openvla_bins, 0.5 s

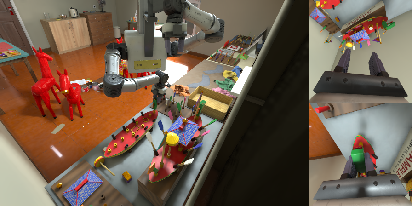R 18 -24 1049, -15 85 50, 80 40 -44, 23. L 89 -239 654, 4 95 32, 97 -11 21, 50. Base. Camera 1552, 4 -79 -62

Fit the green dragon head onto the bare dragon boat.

128 134 133 128 128 128 2 128 128 128 128 128 128 136 128 128 128
